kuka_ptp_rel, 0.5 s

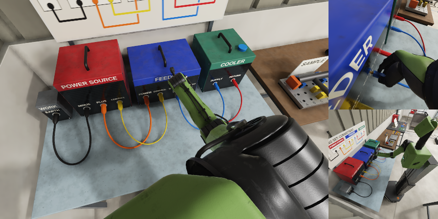R joints 16 22 73 -80 115, 524 -401 76, 41 20 -89, -32 -88 -34, 11, tips 15 33 124, 29 58 126, 8 60 125, -10 41 59. Torso joints 909. Base. Head -33 58. Camera 106 -38 800, 45 -29 -85, -55 -84 0

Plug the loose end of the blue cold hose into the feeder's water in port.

PTP_REL {A1 3.78, A2 -0.57, A3 -5.61, A4 1.92, A5 -2.17}
GRIP(0.0)
SET_thumb({thumb_x -0.3, thumb_y -0.1, thumb_z -0.4})
SET_index({index_x -0.4, index_y 0.9, index_z 0.4})
SET_ring({ring_x 0.0, ring_y 0.8, ring_z -1.7})
SET_base({forward -0.1, left 0.0, turn_left -0.05})
